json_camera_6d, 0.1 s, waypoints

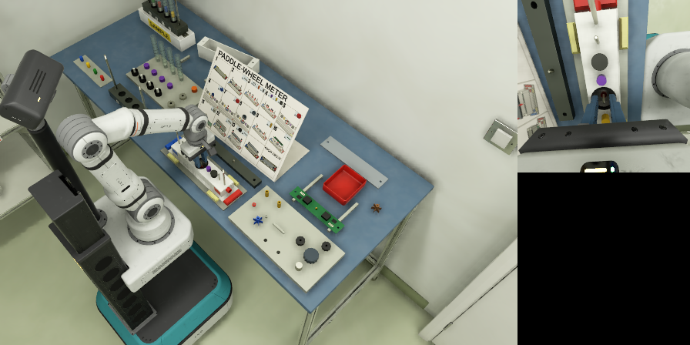R -200 -39 1616, 0 56 83, -72 57 -39, 20. Base. Camera 1356, 0 -56 -83
{"arm": {"position": [-0.200, -0.039, 1.616], "rotation": [0.695, 0.594, -0.404, -0.719, 0.574, -0.392], "gripper": 0.020}, "base": [0.000, 0.000, 0.000]}

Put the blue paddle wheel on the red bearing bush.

{"arm": {"position": [-0.200, -0.039, 1.615], "rotation": [0.690, 0.597, -0.410, -0.724, 0.573, -0.384], "gripper": 0.020}, "base": [0.000, 0.000, 0.000]}
